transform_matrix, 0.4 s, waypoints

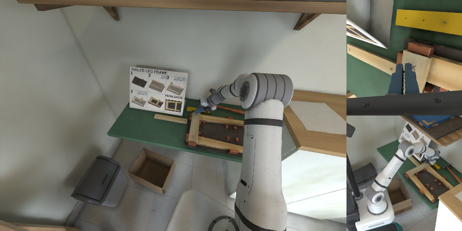R 603 341 894, -10 55 -83, 46 -71 -53, 3. Base. Head 29 47. Camera -9 187 1508, 60 33 -73, 49 -87 0
matrix: 0.883 0.458 -0.105 0.603 0.436 -0.714 0.548 0.341 0.176 -0.529 -0.830 0.894; gripper: 0.003
base: 0.000 0.000 0.000
head: 0.507 0.821

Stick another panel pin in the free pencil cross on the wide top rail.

matrix: 0.893 0.420 -0.161 0.601 0.423 -0.664 0.616 0.342 0.152 -0.619 -0.771 0.883; gripper: 0.000
head: 0.509 0.821
